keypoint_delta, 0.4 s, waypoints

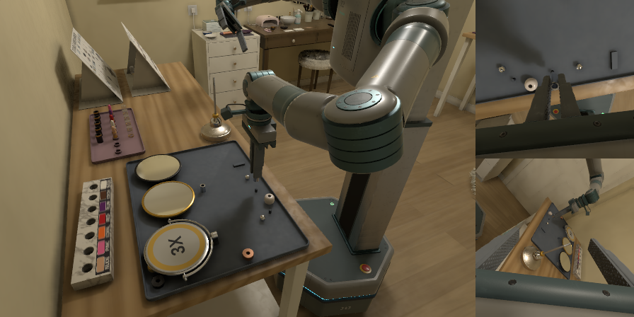R -10 307 1259, 20 33 -92, -57 -72 -39, 128. L 55 535 683, 0 100 0, -32 0 95, 14. Base. Camera 614, 0 58 81, 100 0 0

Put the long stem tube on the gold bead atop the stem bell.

R500500501 L448394629513500486492500511 B500500500
